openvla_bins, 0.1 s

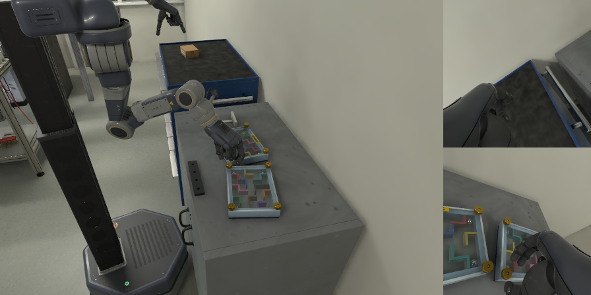R 22 33 904, 0 80 60, 92 24 -32, 32, tips 15 23 124, 24 70 125, 6 70 125, -10 40 66, -21 39 59. L -221 -512 1252, 0 80 60, -94 20 -27, 71, tips 15 12 123, 15 -104 124, 6 -44 74, -10 -41 66, -21 -39 60. Base. Camera 643, 0 -80 -60

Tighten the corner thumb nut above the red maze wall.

128 128 128 128 128 128 85 128 128 128 128 128 128 128 128 128 128 128 128 128 128 128 128 128 128 128 128 128 189 128 128 128 128 128 128 128 128 128 128 128 128 128 128 128 128 128 128
